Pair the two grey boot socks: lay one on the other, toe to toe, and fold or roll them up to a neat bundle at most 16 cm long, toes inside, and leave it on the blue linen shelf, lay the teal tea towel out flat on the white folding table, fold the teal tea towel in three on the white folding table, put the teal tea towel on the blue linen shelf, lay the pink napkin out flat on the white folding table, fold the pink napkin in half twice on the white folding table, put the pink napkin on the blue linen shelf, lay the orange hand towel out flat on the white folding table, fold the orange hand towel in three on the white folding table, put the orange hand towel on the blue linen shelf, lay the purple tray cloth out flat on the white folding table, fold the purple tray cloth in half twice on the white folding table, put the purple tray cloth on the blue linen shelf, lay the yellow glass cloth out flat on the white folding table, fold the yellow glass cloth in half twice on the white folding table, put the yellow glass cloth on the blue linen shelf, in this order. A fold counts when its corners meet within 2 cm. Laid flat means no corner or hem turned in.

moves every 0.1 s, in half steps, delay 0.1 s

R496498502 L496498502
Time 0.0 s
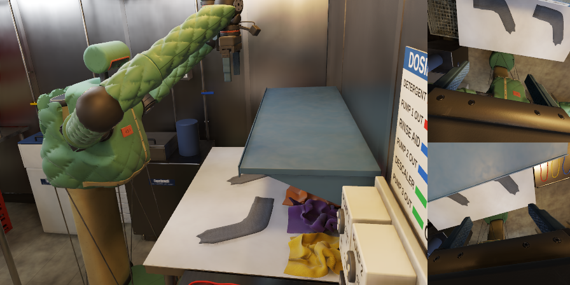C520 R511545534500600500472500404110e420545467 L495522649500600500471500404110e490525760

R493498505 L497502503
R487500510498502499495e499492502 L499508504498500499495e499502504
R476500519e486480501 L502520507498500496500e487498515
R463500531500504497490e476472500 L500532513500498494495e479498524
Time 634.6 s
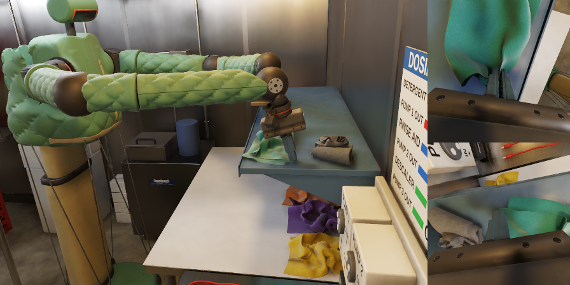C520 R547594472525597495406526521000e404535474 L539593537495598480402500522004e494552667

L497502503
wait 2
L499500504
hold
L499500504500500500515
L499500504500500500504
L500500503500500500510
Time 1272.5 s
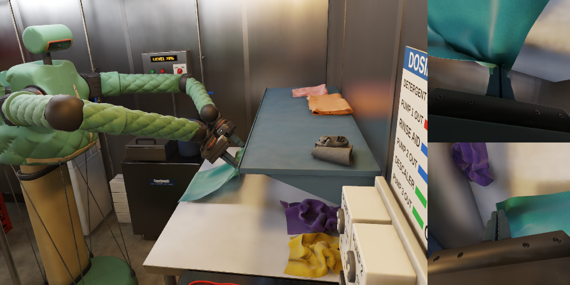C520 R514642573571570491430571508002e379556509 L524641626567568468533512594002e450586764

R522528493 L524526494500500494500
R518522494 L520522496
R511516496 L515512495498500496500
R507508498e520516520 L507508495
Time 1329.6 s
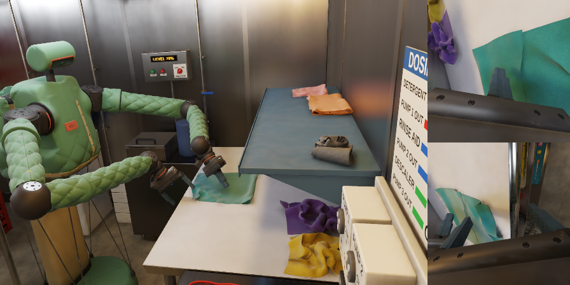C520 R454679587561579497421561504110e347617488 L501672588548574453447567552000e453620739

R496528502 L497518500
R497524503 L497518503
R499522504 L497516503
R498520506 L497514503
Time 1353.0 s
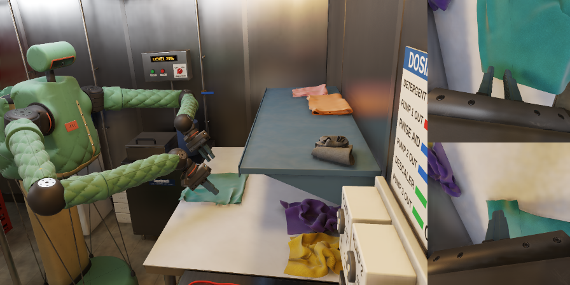C520 R491670571568572492428569508000e357618494 L485656632555579473429561534020e446611772

R504518498501502498500 L487504521501492498500
R499520502 L490502515
R497524500 L490502512500496500500
R497522500 L491502511
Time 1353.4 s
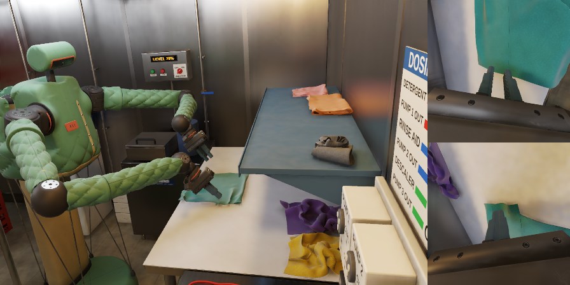C520 R493674571569572492428569509000e358621495 L482657636557579476427562530020e445612775

R497518500 L492502509500498500500
R496512502 L495500506500498500500
hold
R497500500
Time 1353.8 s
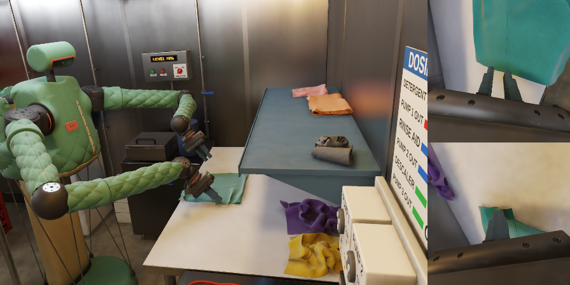C520 R493678571569572492428569509000e358623496 L481658638557579478427562528020e444613776

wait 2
R497496500
hold
R497496500 L496496499
R497496497
hold
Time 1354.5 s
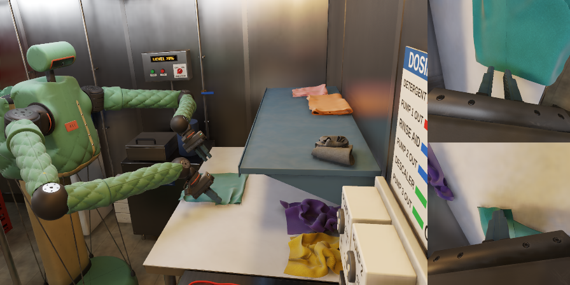C520 R493679571569572492428569509000e357623496 L481658638557579478427562528020e444613776

L498498499
hold
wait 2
R499498502
R497500500
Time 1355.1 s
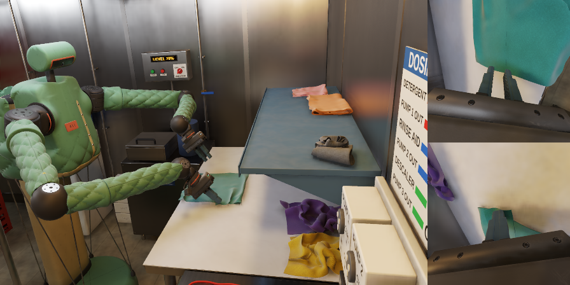C520 R493679570569572492428569509000e357623495 L481658638557579478427562528020e444613776

R497500500
R497500500
hold
R499500502
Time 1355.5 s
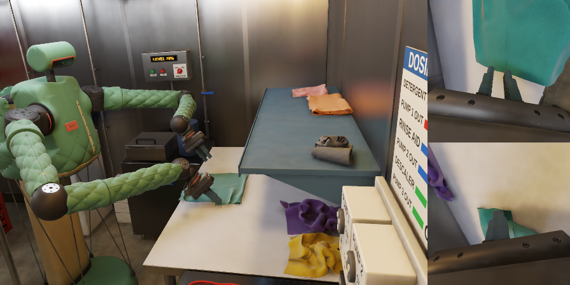C520 R493679570569572492428569509000e357623496 L481658638557579478427562528020e444613776

hold
R496500502
hold
R493500502
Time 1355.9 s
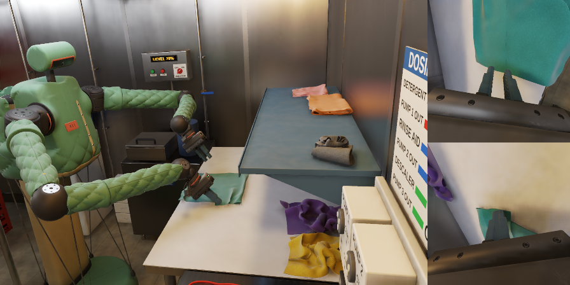C520 R492680570569572492428569509000e357624496 L481658638557579478427562528020e444613776

R492500503
R489500504
R486500504
R482500506
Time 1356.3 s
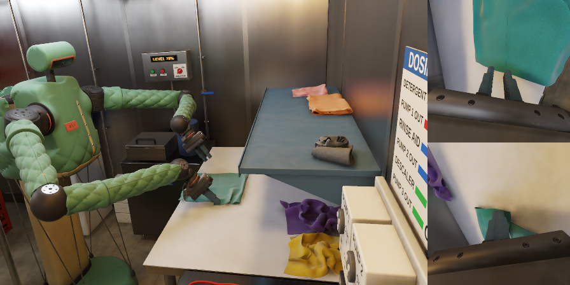C520 R491680571569572492429570509000e356624495 L481658638557579478427562528020e444613776

R482500506
R482500506
R481500507
R479500509
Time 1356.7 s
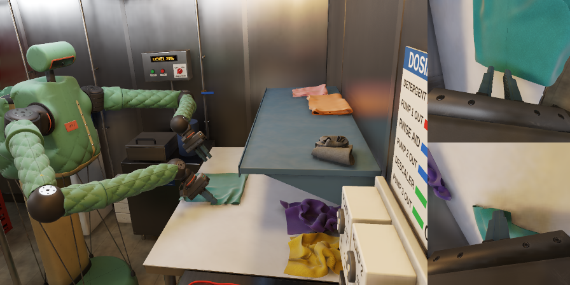C520 R487680572569572492429570509000e355624494 L481658638557579478427562528020e444613776

R479500509
R481500507
R481500507
R481500507
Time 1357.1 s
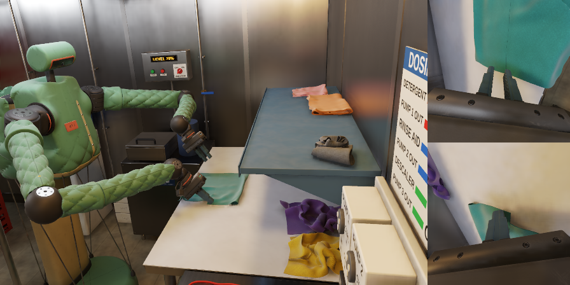C520 R484680573569572492429570509000e353625493 L481658638557579478427562528020e444613776

R482500506
R485500505
R488500505
R489500504
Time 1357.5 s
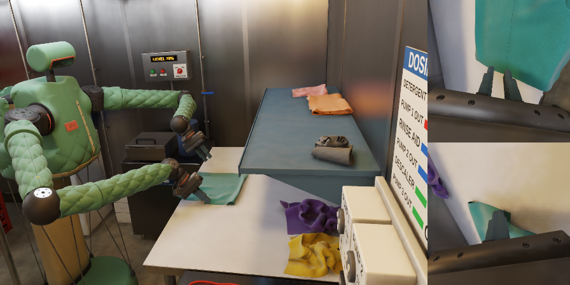C520 R481680574569572492429570509000e351625493 L481658638557579478427562528020e444613776

R492500503
hold
hold
R497500500
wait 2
R497490500
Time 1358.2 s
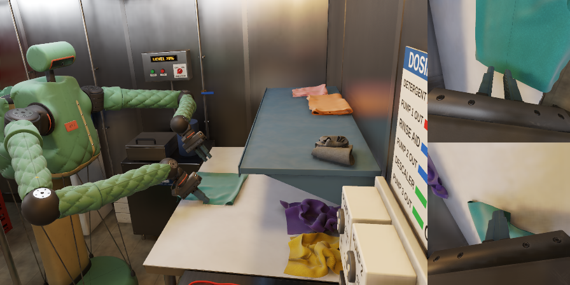C520 R480680575569572492429570509000e351626492 L481658638557579478427562528020e445613776

R497482500
R499474502
R497470503500500500514
R490466505499500502508
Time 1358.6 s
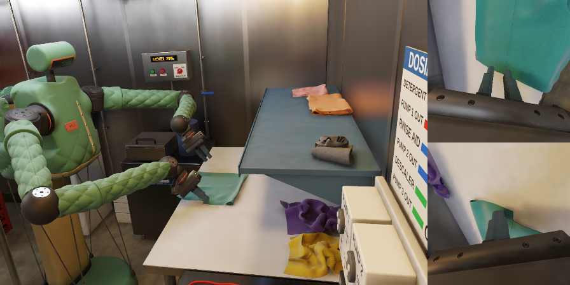C520 R480677575569572492429569509000e351624492 L481658638557579478427562528020e445613776

R479466509499498502523
R467468514500498503500
R455468519500498506537
R449470522500498506500
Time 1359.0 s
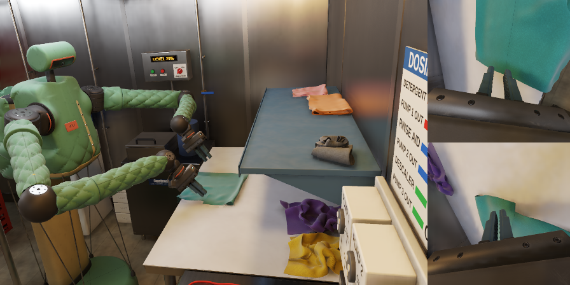C520 R476671576568573492428568508006e350621491 L481658638557579478427562528020e444613776

R450476525500498506533e500486497
R454482524500498506500
R458486522500498506515
R464496517500500506500
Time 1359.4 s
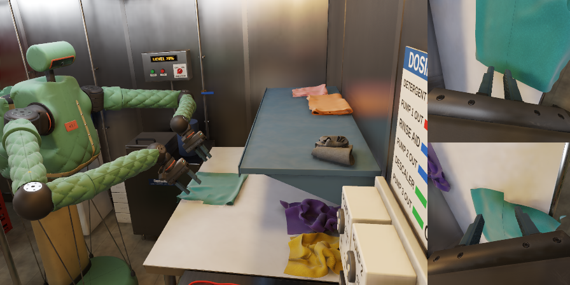C520 R465666581565576493425565507060e348618489 L481658638557579478427562528020e444612776

R470502514500500506516
R474514512
R476522513500498503513
R477526512500498503500
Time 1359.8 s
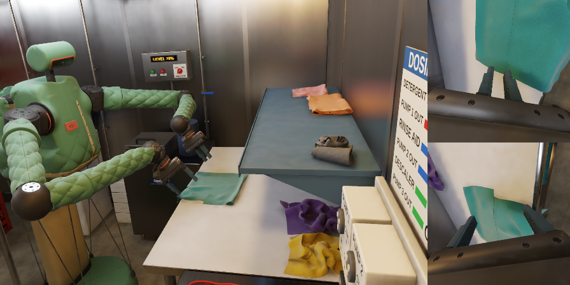C520 R459667584562578494422563507091e347619488 L481658638557579478427562528020e444613776

R479528509500498503506
R484530507
R488530505
R492528503
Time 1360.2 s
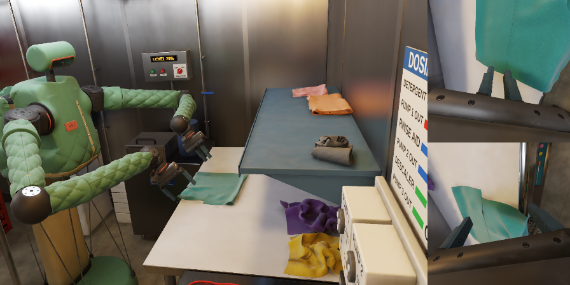C520 R455674586561579495421561506110e346622489 L481658638557579478427562528020e444613776

R496526502
R499524502
R497524500e506510505
R497526500
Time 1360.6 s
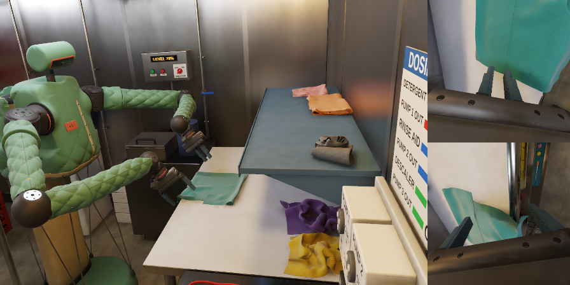C520 R454680586561579495421561506110e345625489 L481658638557579478427562528020e444613776

R497526500
R496524502
R497520500
R498512499
